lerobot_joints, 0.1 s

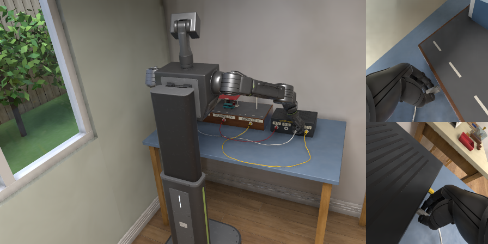R joints 62 43 -96 52 63 -62 117, 553 -435 847, 7 25 -96, -3 -97 -26, 8, tips 13 27 104, 19 48 105, 4 48 104, -8 36 47, -18 35 42. L joints 66 33 -102 66 70 -68 141, 547 242 846, 8 -41 -91, 12 -90 42, 7, tips 11 -28 104, 20 -48 106, 5 -48 105, -8 -36 47, -18 -35 42. Torso joints 860. Base. Camera -1128 -675 1806, 76 47 -46, 48 -87 -11
{"right_j1.pos": 61.5, "right_j2.pos": 43.5, "right_j3.pos": -95.9, "right_j4.pos": 52.3, "right_j5.pos": 63.0, "right_j6.pos": -61.5, "right_j7.pos": 116.8, "right_grip.pos": 10, "right_thumb_x.pos": 13.0, "right_thumb_y.pos": 27.4, "right_thumb_z.pos": 104.3, "right_index_x.pos": 18.7, "right_index_y.pos": 48.1, "right_index_z.pos": 105.3, "right_middle_x.pos": 4.1, "right_middle_y.pos": 48.1, "right_middle_z.pos": 104.0, "right_ring_x.pos": -8.5, "right_ring_y.pos": 36.2, "right_ring_z.pos": 46.6, "right_little_x.pos": -18.5, "right_little_y.pos": 35.5, "right_little_z.pos": 42.3, "left_j1.pos": 65.6, "left_j2.pos": 33.1, "left_j3.pos": -101.7, "left_j4.pos": 65.7, "left_j5.pos": 70.0, "left_j6.pos": -67.6, "left_j7.pos": 140.5, "left_grip.pos": 9, "left_thumb_x.pos": 11.5, "left_thumb_y.pos": -28.0, "left_thumb_z.pos": 104.4, "left_index_x.pos": 20.1, "left_index_y.pos": -47.7, "left_index_z.pos": 106.0, "left_middle_x.pos": 4.9, "left_middle_y.pos": -48.2, "left_middle_z.pos": 104.9, "left_ring_x.pos": -8.4, "left_ring_y.pos": -36.1, "left_ring_z.pos": 46.9, "left_little_x.pos": -18.1, "left_little_y.pos": -35.1, "left_little_z.pos": 42.4, "t1.pos": 859.5, "forward.pos": 0.0, "left.pos": 0.0, "turn_left.pos": 0.0}

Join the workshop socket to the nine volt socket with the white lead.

{"right_j1.pos": 61.6, "right_j2.pos": 41.9, "right_j3.pos": -95.5, "right_j4.pos": 49.4, "right_j5.pos": 63.5, "right_j6.pos": -61.2, "right_j7.pos": 115.5, "right_grip.pos": 0, "right_thumb_x.pos": 14.7, "right_thumb_y.pos": 48.4, "right_thumb_z.pos": 96.3, "right_index_x.pos": 17.7, "right_index_y.pos": 36.4, "right_index_z.pos": 100.4, "right_middle_x.pos": 4.2, "right_middle_y.pos": 40.2, "right_middle_z.pos": 100.0, "right_ring_x.pos": -8.5, "right_ring_y.pos": 36.4, "right_ring_z.pos": 46.4, "right_little_x.pos": -18.1, "right_little_y.pos": 35.5, "right_little_z.pos": 42.2, "left_j1.pos": 65.6, "left_j2.pos": 31.9, "left_j3.pos": -101.3, "left_j4.pos": 63.2, "left_j5.pos": 70.4, "left_j6.pos": -67.5, "left_j7.pos": 139.1, "left_grip.pos": 0, "left_thumb_x.pos": 15.4, "left_thumb_y.pos": -43.5, "left_thumb_z.pos": 98.4, "left_index_x.pos": 17.5, "left_index_y.pos": -37.0, "left_index_z.pos": 101.6, "left_middle_x.pos": 4.7, "left_middle_y.pos": -40.7, "left_middle_z.pos": 101.2, "left_ring_x.pos": -8.5, "left_ring_y.pos": -36.4, "left_ring_z.pos": 46.8, "left_little_x.pos": -17.5, "left_little_y.pos": -34.3, "left_little_z.pos": 43.0, "t1.pos": 859.5, "forward.pos": 0.1, "left.pos": 0.0, "turn_left.pos": 0.0}
